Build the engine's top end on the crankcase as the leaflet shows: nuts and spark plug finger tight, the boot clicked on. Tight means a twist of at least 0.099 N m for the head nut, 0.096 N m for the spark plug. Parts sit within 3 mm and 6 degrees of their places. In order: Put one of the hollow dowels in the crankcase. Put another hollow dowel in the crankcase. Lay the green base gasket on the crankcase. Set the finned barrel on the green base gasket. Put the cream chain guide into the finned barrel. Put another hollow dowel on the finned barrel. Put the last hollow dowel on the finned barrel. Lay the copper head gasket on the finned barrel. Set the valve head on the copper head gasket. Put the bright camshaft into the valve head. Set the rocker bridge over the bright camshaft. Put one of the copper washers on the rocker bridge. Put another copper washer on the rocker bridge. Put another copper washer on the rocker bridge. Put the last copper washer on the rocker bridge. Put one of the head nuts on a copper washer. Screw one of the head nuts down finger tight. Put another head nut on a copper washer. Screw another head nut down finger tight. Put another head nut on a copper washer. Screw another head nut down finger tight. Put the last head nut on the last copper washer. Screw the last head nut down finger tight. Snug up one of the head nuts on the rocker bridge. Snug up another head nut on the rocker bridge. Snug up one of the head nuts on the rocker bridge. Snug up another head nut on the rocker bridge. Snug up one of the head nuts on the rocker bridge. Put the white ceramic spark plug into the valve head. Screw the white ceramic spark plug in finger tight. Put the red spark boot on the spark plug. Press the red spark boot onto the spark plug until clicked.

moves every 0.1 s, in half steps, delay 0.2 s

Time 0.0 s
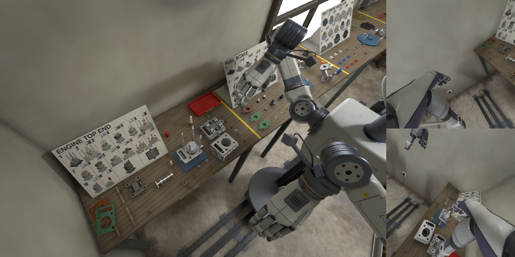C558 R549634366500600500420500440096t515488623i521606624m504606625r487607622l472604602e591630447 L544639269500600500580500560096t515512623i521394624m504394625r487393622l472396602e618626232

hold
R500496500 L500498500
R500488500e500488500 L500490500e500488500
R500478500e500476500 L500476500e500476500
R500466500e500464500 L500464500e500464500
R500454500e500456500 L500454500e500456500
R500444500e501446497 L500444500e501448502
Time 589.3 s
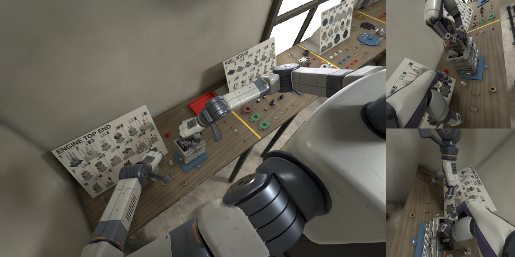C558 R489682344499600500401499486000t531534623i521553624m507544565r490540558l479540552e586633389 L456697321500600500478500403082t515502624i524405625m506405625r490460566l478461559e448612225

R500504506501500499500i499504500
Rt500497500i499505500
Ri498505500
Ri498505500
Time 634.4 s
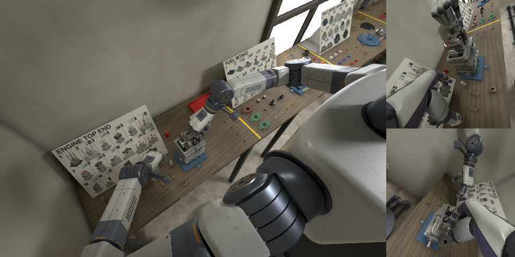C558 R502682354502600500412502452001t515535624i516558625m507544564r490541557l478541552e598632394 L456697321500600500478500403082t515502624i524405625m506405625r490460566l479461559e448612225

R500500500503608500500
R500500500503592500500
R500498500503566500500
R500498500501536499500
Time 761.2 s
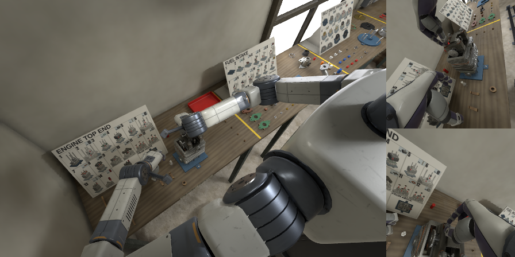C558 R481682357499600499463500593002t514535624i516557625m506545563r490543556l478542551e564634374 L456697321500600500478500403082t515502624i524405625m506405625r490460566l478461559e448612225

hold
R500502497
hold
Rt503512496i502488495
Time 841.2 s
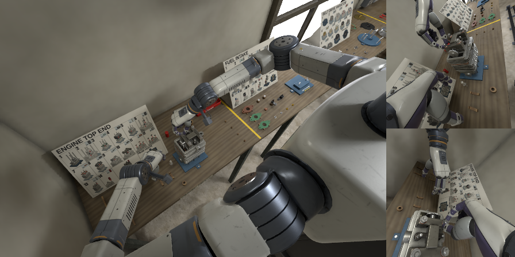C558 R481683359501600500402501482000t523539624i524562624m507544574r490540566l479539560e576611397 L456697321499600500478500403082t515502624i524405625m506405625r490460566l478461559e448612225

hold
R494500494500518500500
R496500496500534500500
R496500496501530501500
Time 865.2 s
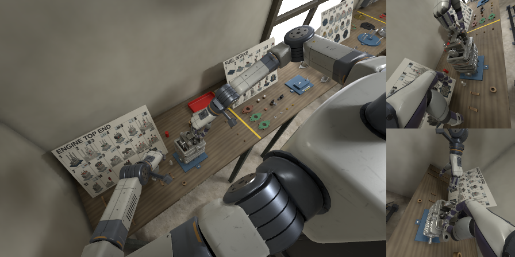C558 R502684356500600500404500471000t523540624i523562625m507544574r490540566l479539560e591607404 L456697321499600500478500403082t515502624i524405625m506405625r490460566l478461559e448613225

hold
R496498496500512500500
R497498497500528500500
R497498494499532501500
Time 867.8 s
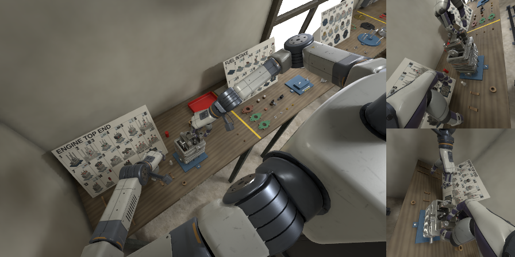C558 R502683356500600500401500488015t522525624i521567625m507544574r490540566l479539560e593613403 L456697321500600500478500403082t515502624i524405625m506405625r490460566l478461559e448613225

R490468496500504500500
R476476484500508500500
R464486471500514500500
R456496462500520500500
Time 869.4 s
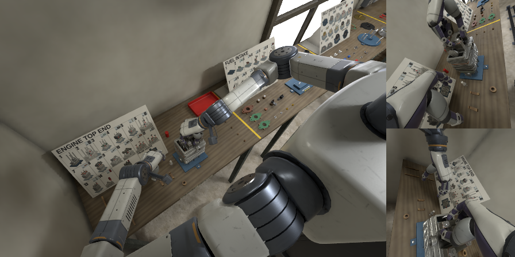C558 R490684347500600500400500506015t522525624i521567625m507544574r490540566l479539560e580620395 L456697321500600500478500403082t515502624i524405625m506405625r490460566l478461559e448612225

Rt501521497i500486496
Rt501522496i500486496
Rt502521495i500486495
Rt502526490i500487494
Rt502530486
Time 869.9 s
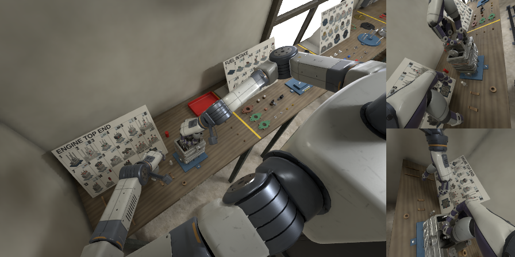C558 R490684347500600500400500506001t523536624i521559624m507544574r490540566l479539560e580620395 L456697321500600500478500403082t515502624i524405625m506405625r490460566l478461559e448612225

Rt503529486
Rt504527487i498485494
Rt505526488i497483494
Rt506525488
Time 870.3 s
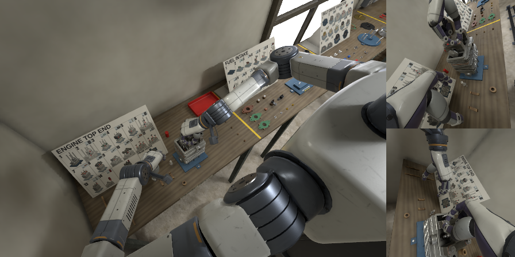C558 R491684347500600500400500506000t523539624i523561624m507544574r490540566l479539560e580620395 L456697321499600500478500403082t515502624i524405625m506405625r490460566l478461559e448612225

hold
hold
hold
R496500496500526500500
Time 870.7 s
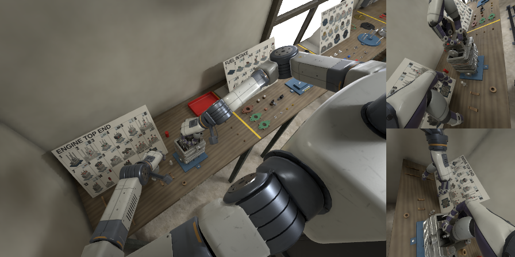C558 R490684347500600500400500506000t527539624i522561624m507544574r490540566l479539560e580620395 L456697321499600500478500403082t515502624i524405625m506405625r490460566l478461559e448612225

R499500496500548500500
R499500496500544500500
R496500498
R496500501500506500500t498520491
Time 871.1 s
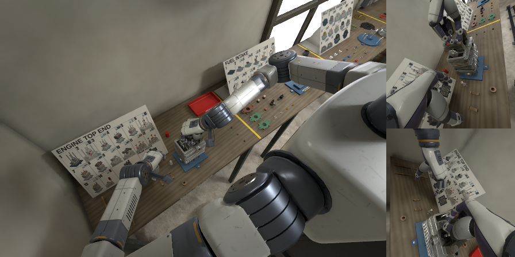C558 R491684347500600500403500524000t528542623i522558624m507544574r490540566l479539560e580623393 L456697321499600500478500403082t515502624i524405625m506405625r490460566l478461559e448612225

Rt496520491
Rt495520490
Rt491486501i499507500
Rt491488500
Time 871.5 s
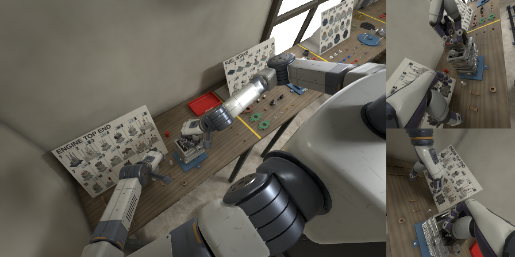C558 R491684346500600500404500529000t530544622i522558624m507544574r490540566l479539560e579625392 L456697321499600500478500403082t515502624i524405625m506405625r490460566l478461559e448612225

Rt491488500i498507500
Rt496484499i500507499
Rt502490501i501506500
Rt503495502i501503501
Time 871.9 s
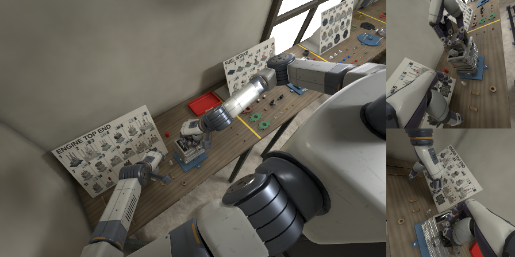C558 R490684346500600500404500529006t521533622i520564624m507544574r490540566l479539560e579625392 L456697321500600500478500403082t515502624i524405625m506405625r490460566l478461559e448612225

Rt502501502i501499501
Ri500498501
Rt499502501i500499501
hold
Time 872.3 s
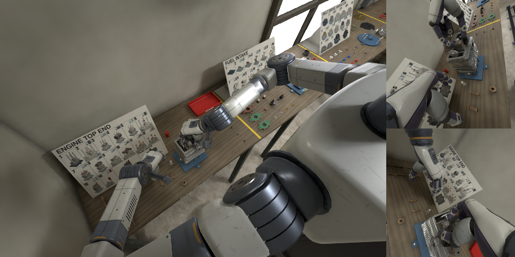C558 R490684347500600500404500529017t523524624i521568624m507544574r490540566l479539560e579625392 L456697321500600500478500403082t515502624i524405625m506405625r490460566l479461559e448612225

hold
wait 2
R500500500500504500500e496496498
R501500501500510500500e494498497
R501500501500514500500
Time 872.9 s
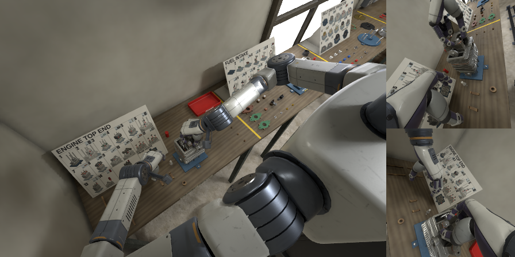C558 R490684347500600500404500529015t522526625i521568625m507544574r490540566l479539560e579625392 L456697321500600500478500403082t515502624i524405625m506405625r490460566l479461559e448612225

R503500503500514500500
R501500501500510500500
R501500501
hold
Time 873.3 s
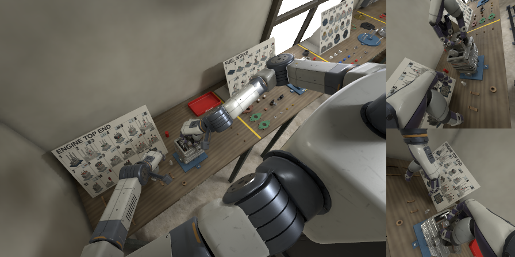C558 R491684347500600500407500536015t522526625i521568625m507544574r490540566l479539560e578625391 L456697321500600500478500403082t515502624i524405625m506405625r490460566l478461559e448612225

hold
Rt500519498i500493500
Rt501523495i500486496
Rt501524494i500486496
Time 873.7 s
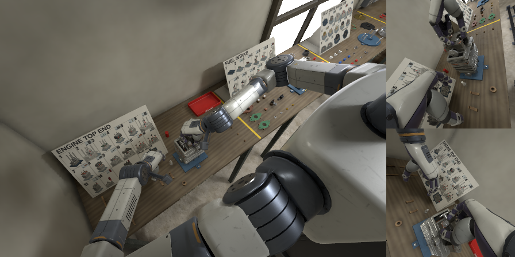C558 R491683347500600500407500538015t522526625i521568625m507544574r490540566l479539560e578626391 L456697321500600500478500403082t515502624i524405625m506405625r490460566l478461559e448612225

Rt502526490i499486495
Rt502529486
Rt504528486i500486494
Rt505527487i500485494
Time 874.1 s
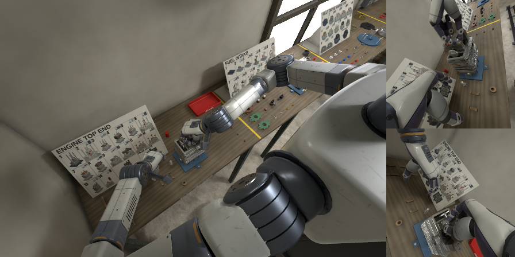C558 R491684347500600500407500538000t522539624i521561624m507544574r490540566l479539560e578626391 L456697321499600500478500403082t515502624i524405625m506405625r490460566l478461559e448612225

Rt506524487i500487494
Rt506524488
Ri498487495
Rt506524488
hold
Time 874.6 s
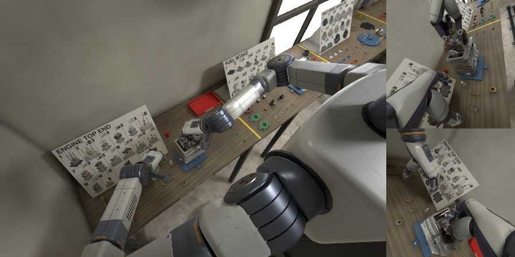C558 R492684347500600500407500538000t524542623i524561624m507544574r490540566l479539560e578626391 L456697321499600500478500403082t515502624i524405625m506405625r490460566l479461559e448612225

hold
R494500500500526500500
R496500498500546500500
R494500497500544500500
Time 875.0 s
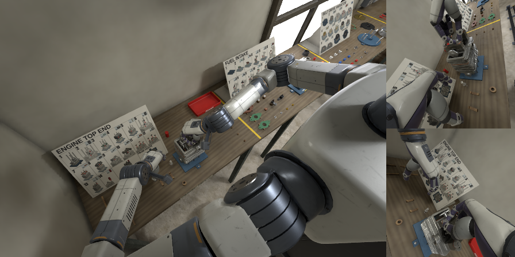C558 R492684347500600500407500538000t525542623i523561624m507544574r490540566l479539560e578626391 L457697321499600500478500403082t515502624i524405625m506405625r490460566l479461559e448612225

hold
hold
hold
Rt504487500i500507499
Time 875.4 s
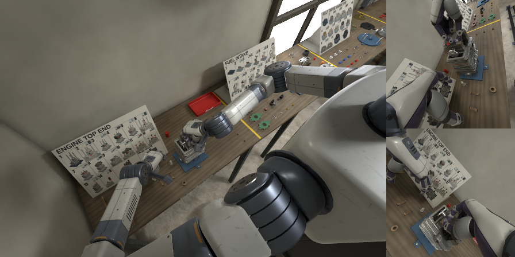C558 R492684347500600500418500557000t525544623i523560624m507544574r490540566l479539560e576630387 L457697321499600500478500403082t515502624i524405625m506405625r490460566l479461559e448612225

Rt508487499
Rt511487498i499507499
Rt506483499i500508500
Rt496491502i500503502
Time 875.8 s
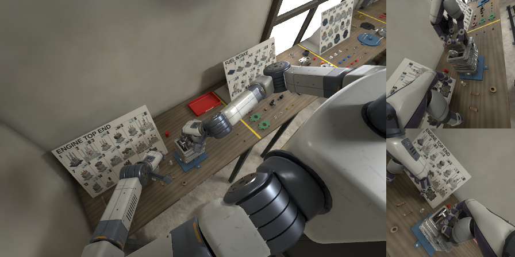C558 R491684347500600500418500557006t530534622i522565623m507544574r490540566l479539560e576630387 L456697321499600500478500403082t515502624i524405625m506405625r490460566l479461559e448612225

Rt491496503i500499502
Rt491502502i499496501
Rt494503501i499499501
Ri499500501
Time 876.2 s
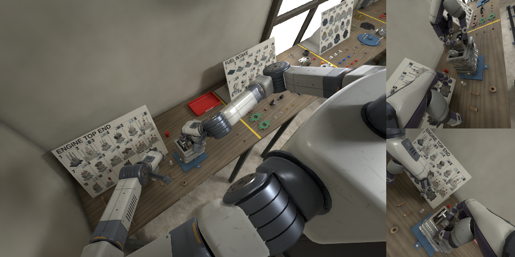C558 R491684347500600500418500558018t527523624i522568624m507544574r490540566l479539560e575630386 L456697321499600500478500403082t515502624i524405625m506405625r490460566l479461559e448612225

hold
hold
hold
hold
R500500500500486500500
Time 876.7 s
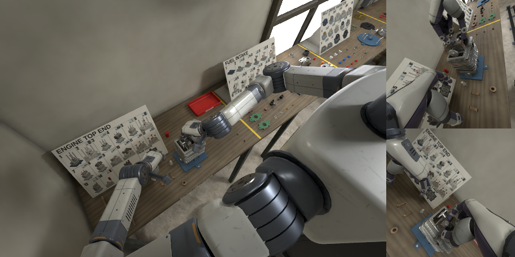C558 R491683347500600500418500558015t523525624i521567625m507544574r490540566l479539560e575630387 L456697321500600500478500403082t515502624i524405625m506405625r490460566l478461559e448612225

R499500499500474500500e509482519
R497500500500464500500e512476524
R496500498500466500500e511476520
R497498500500478500500
hold
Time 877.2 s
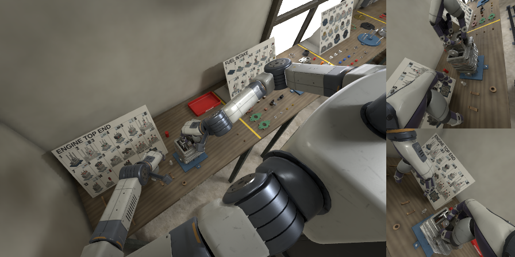C558 R491683346500600500411500546015t523525624i521567625m507544574r490540566l479539560e577627389 L456697321500600500478500403082t515502624i524405625m506405625r490460566l478461559e448612225

R500500500
hold
hold
Rt499515500i501493500
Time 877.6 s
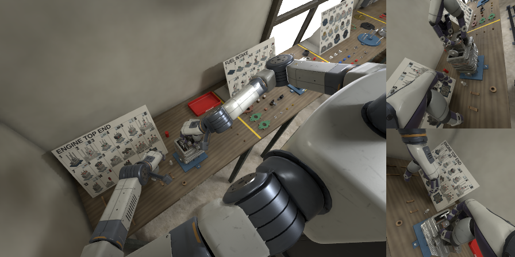C558 R491683346500600501407500537015t523525624i521567625m507544574r490540566l479539560e578625391 L456697321500600500478500403082t515502624i524405625m506405625r490460566l478461559e448612225

Rt500521497i500486496
Rt501523495i500486496
Rt502524491i499486495
Rt503529487i499487495
Rt504528487
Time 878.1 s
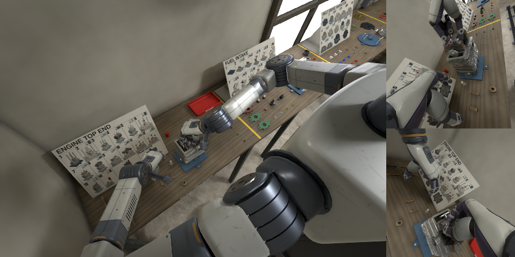C558 R491683346500600500407500537000t522537624i522560624m507544574r490540566l479539560e578625391 L456697321500600500478500403082t515502624i524405625m506405625r490460566l478461559e448612225

Rt506527487i499485494
Rt507526487
Rt507525488
hold
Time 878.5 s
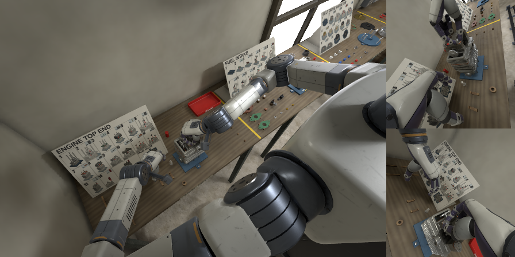C558 R491683346500600500407500537000t523540624i522562625m507544574r490540566l479539560e578625391 L456697321499600500478500403082t515502624i524405625m506405625r490460566l478461559e448612225

hold
R494500500499510501500
R496500501499520501500
R494500500500528500500
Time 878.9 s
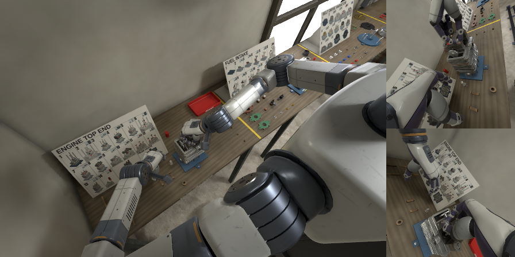C558 R491683347500600500407500537000t526539624i522561625m507544574r490540566l479539560e578625391 L456697321499600500478500403082t515502624i524405625m506405625r490460566l478461559e448612225

R493500501500528500500
R493498501500520500500
hold
hold
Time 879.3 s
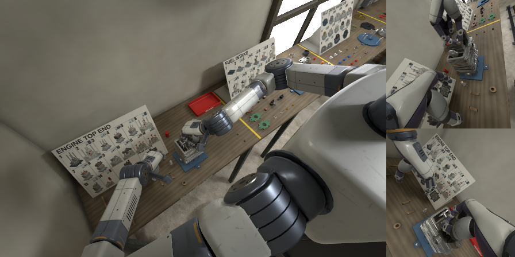C558 R491683346500600500412500548000t527539624i522561625m507544574r490540566l479539560e577628388 L456697321499600500478500403082t515502624i524405625m506405625r490460566l478461559e448612225

hold
R494498503501514501500
R496498501501524501500
R496498501500532500500e481512480
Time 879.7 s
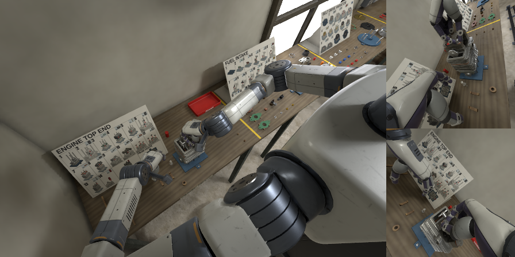C558 R491683346500600500415500553000t528539624i522561624m507544574r490540566l479539560e576629388 L456697321499600500478500403082t515502624i524405625m506405625r490460566l478461559e448612225

R496498501500532500500e479510481
R497498503500522500500
R496498504
hold
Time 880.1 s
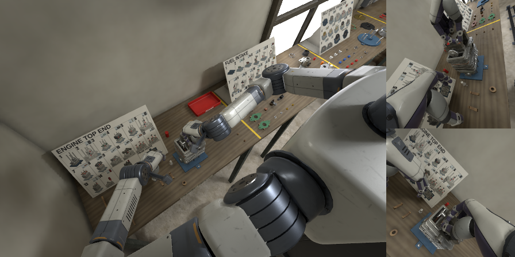C558 R492683346500600500425500566000t527539624i522561624m507544574r490540566l479539560e574631384 L456697321499600500478500403082t515502624i524405625m506405625r490460566l478461559e448612225

hold
R496498504500512500500
R497500506500522500500
R497498506501528501500
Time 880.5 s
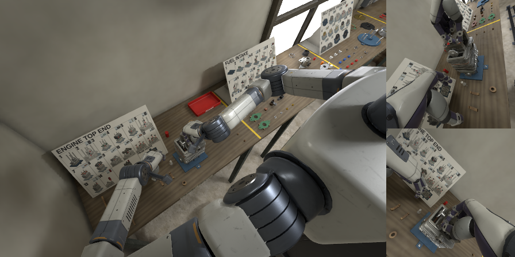C558 R492683346500600500428500569000t527539624i522561625m507544574r490540566l479539560e573632384 L456697321499600500478500403082t515502624i524405625m506405625r490460566l478461559e448612225

R497498506501526501500
R497498506501520501500
hold
hold
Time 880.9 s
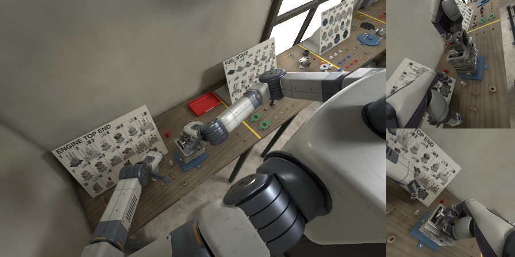C558 R492683346500600500438500579000t527539624i522561625m507544574r490540566l479539560e571634381 L456697321499600500478500403082t515502624i524405625m506405625r490460566l478461559e448612225

hold
R498498507501512499500
R498498507501520499500
R498498507500528500500
